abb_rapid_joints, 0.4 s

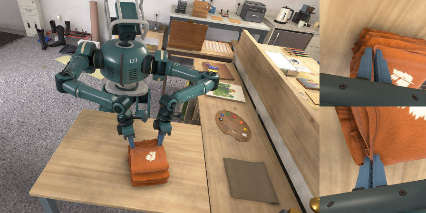R joints 94 1 -92 70 -89 73 -35, 521 109 81, 16 25 -95, 95 22 22, 3. L joints 103 55 -102 108 87 -75 -25, 491 235 82, 24 -7 -97, 95 21 23, 6. Torso joints 265. Base. Camera 1148 157 802, -79 6 -61, -1 99 12
T_ROB_R: MoveAbsJ [93.8,1.3,-91.9,69.9,-89.1,72.5,-35.2], vmax, fine, tool0;
T_ROB_R: g_MoveTo 2.9;
T_ROB_L: MoveAbsJ [102.8,55.1,-101.9,107.9,87.5,-74.8,-24.8], vmax, fine, tool0;
T_ROB_L: g_MoveTo 5.8;
Set_torso [265.1];
Set_base [0.0,0.0,0.0];

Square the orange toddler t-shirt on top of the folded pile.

T_ROB_R: MoveAbsJ [94.2,0.2,-91.3,67.5,-87.4,74.6,-36.7], vmax, fine, tool0;
T_ROB_R: g_MoveTo 0.0;
T_ROB_L: MoveAbsJ [103.8,54.0,-102.2,106.0,90.0,-76.4,-26.0], vmax, fine, tool0;
T_ROB_L: g_MoveTo 7.1;
Set_torso [263.9];
Set_base [0.1,0.1,0.0];
